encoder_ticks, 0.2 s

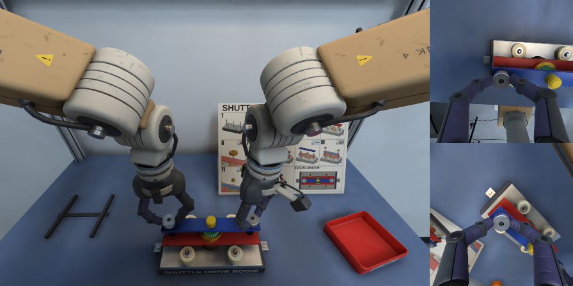R joints 130 4 -116 106 -57 31 60, 346 -85 133, 0 1 -100, -67 74 0, 23, tips 0 -20 146, 0 19 146. L joints 135 4 -122 109 -49 32 -69, 345 99 133, 0 0 -100, 11 -99 0, 23, tips 0 20 146, 0 -20 146. Torso joints 471. Base. Camera 112 0 506, 81 -1 -59, -1 -100 0
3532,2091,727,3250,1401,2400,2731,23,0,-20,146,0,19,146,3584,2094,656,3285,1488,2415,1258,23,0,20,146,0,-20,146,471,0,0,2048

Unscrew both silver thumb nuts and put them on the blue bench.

3563,2079,685,3262,1461,2409,2441,8,0,-4,139,0,-3,136,3563,2105,688,3287,1445,2397,1558,8,0,4,139,0,3,137,471,0,0,2048
